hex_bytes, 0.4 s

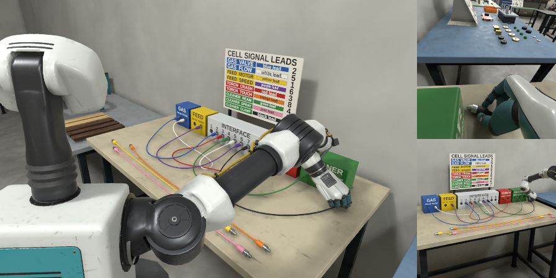R 456 572 738, 47 87 16, 32 1 -95, 3, tips 16 33 124, 16 59 125, 6 45 63, -10 42 57, -22 41 51. Base. Camera 587, 0 42 91, 100 -1 0

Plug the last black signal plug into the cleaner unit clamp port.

80F833704800800800FFF800800800800800800800800800800800800800800800800800800
